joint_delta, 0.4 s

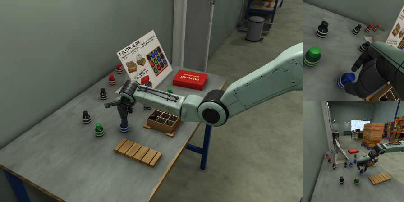R joints -45 37 54 -28 -65 51, 634 460 68, 0 0 -100, 100 2 0, 20, tips 20 29 148, 20 84 150, 8 53 89, -14 48 80. Torso joints 780. Base. Camera -359 581 842, 80 -21 -56, -26 -97 -1

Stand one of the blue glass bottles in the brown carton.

R500501497500502501493t500504500i501493500m500500500r500500499 B500500500
